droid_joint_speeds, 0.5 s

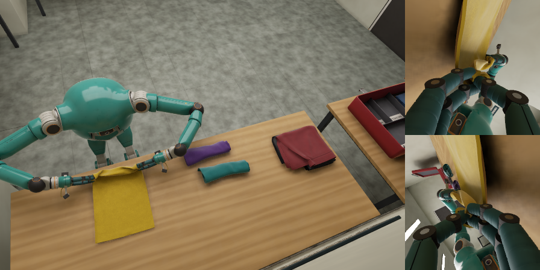R joints 44 87 -12 126 144 -41 134, 421 -118 859, 6 95 -31, -36 -27 -89, 0, tips 0 -13 144, 12 0 145, -12 -1 147. L joints 53 83 -18 117 147 -53 129, 436 130 858, -5 -95 -31, 33 -31 89, 0, tips 0 9 144, 12 -4 147, -12 7 143. Torso joints 281. Base. Camera 1097 113 2130, -48 27 -83, 37 92 8

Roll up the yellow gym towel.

[0.16, 0.10, -0.17, 0.03, -0.14, 0.01, 0.16, 1.00, 0.000, 0.000, 0.000, 0.000, 0.000, 0.000, 0.000, 0.000, 0.000, 0.13, 0.06, -0.11, 0.04, -0.15, 0.00, 0.12, 1.00, 0.000, 0.000, 0.000, 0.000, 0.000, 0.000, 0.000, 0.000, 0.000, 0.000, 0.000, 0.000, 0.000]
